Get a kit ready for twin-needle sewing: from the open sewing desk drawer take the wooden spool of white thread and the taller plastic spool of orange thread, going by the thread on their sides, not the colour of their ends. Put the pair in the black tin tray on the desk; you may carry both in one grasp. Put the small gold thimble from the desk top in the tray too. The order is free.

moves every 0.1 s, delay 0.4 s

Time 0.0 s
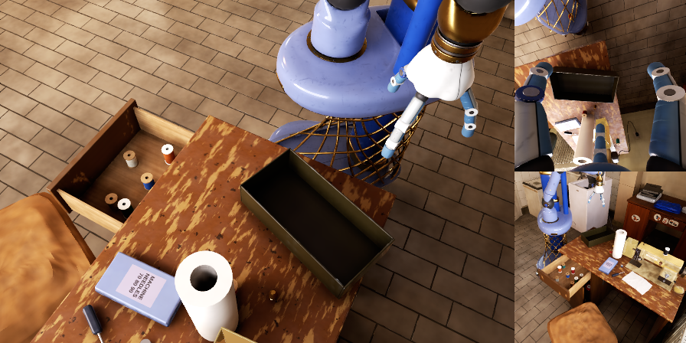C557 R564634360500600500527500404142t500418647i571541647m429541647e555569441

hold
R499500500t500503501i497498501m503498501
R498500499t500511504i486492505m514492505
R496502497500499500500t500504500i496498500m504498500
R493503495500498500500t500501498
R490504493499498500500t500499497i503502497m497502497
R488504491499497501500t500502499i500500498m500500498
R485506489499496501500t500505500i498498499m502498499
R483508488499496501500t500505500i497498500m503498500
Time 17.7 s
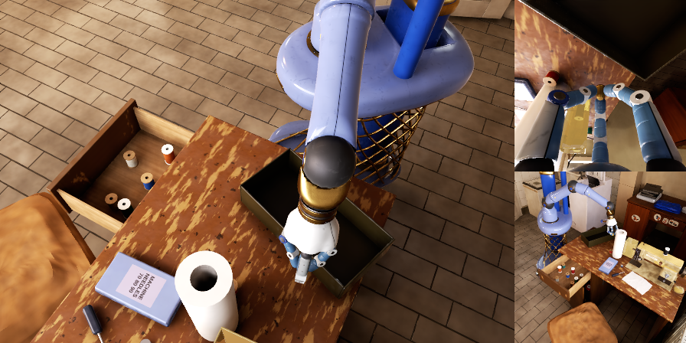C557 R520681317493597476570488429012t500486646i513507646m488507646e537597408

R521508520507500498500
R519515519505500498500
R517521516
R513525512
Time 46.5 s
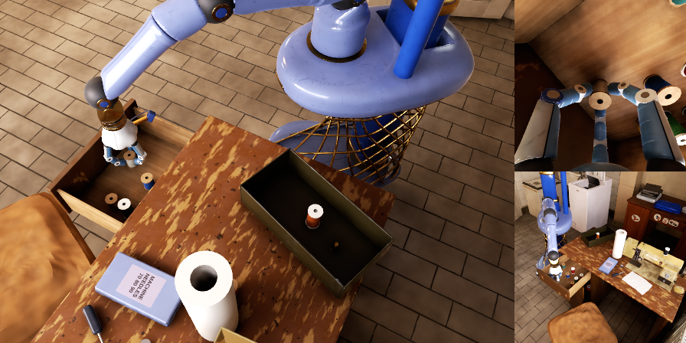C557 R413737415500600500505500400027t500479646i519511646m481511646e478632440

R501494500
R501491500
R500486500
R499484500
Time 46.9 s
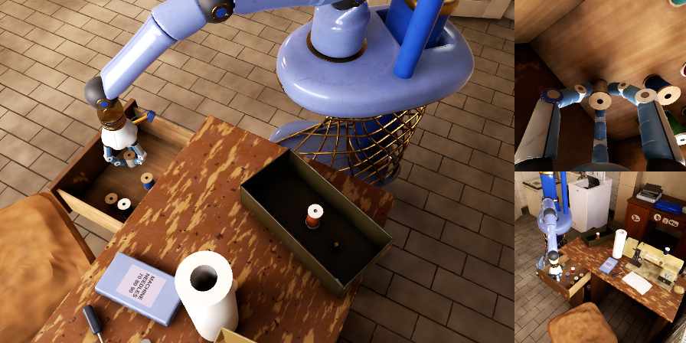C557 R413737415500600500505500400027t500479646i519511646m481511646e478632440

R500481500
R501479500
R500475500
R500472499
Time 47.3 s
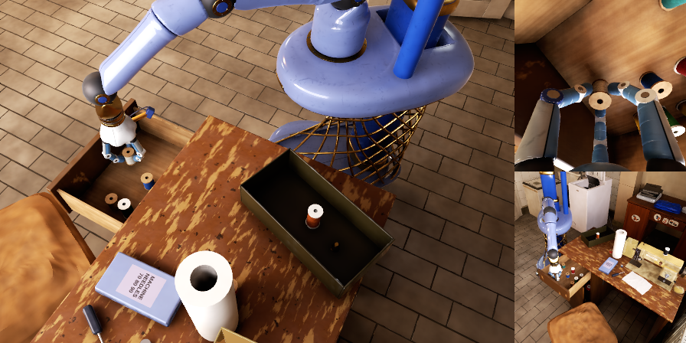C557 R413732415500600500505500400027t500479646i519511646m481511646e478629440

R501470499
R502468499
R502466499e509481499
R503465498
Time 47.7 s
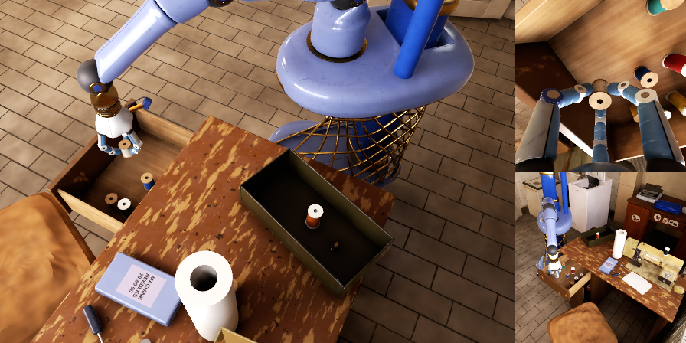C557 R413723415500600500505500400027t500479646i519511646m481511646e480623440

R505463498
R506461497
R509460496
R512460494
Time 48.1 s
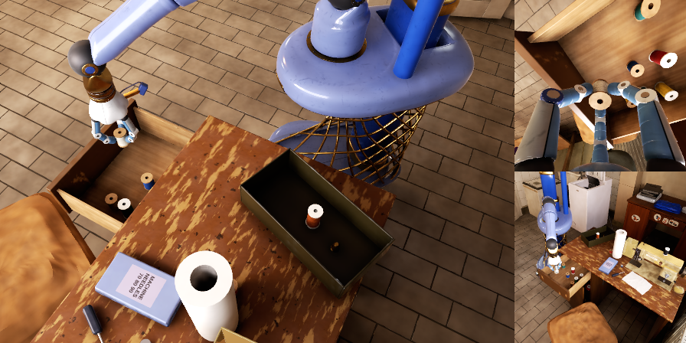C557 R413710415500600500505500400027t500479646i519511646m481511646e483614441

R517463492
R522466490500499499500
R529472487500498499500
R533477485500497499500
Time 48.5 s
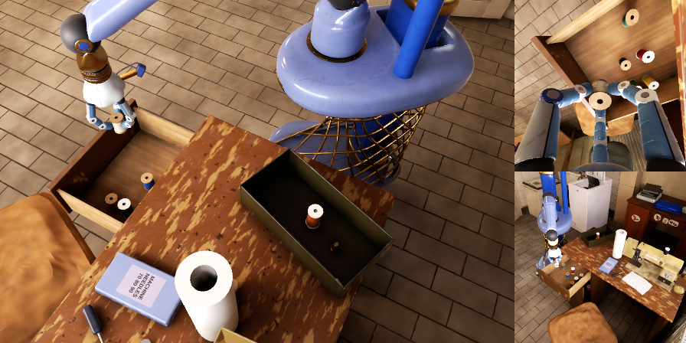C557 R417693413500600500505500400027t500479646i519511646m481511646e488605441

R536483483500497500500
R537487482500497500500
R538490482500497499500
R538493483501497499500
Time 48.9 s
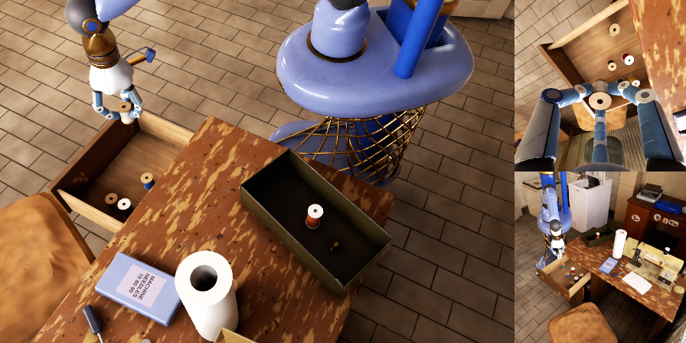C557 R427680409500600500506500400027t500479646i519511646m481511646e496594441

R539495482500497499500
R539496481500497499500
R539497481500497500500
R539498482500497500500
